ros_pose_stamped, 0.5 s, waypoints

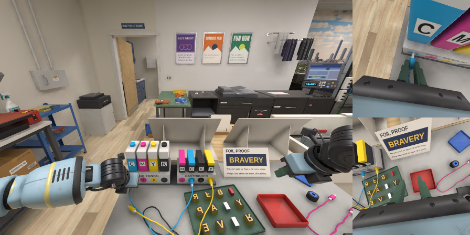R 491 -366 204, 50 0 -86, 0 -100 0, 32. L 583 206 40, 50 0 -87, 0 -100 0, 13. Base. Head 0 22. Camera 170 0 538, 93 0 -38, 0 -100 0
right_pose: {position: {x: 0.4907, y: -0.3664, z: 0.2038}, orientation: {x: -0.966, y: 0.001, z: -0.260, w: 0.002}}
right_gripper: {position: 0.0321}
left_pose: {position: {x: 0.5827, y: 0.2061, z: 0.0403}, orientation: {x: -0.966, y: -0.002, z: -0.258, w: 0.001}}
left_gripper: {position: 0.0135}
base: {forward: 0.0000, left: 0.0000, turn_left: 0.000}
head: {pan: 0.000, tilt: 0.388}

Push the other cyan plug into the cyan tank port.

left_pose: {position: {x: 0.5909, y: 0.2070, z: 0.0402}, orientation: {x: -0.966, y: -0.002, z: -0.259, w: 0.001}}
left_gripper: {position: 0.0000}
head: {pan: 0.000, tilt: 0.385}
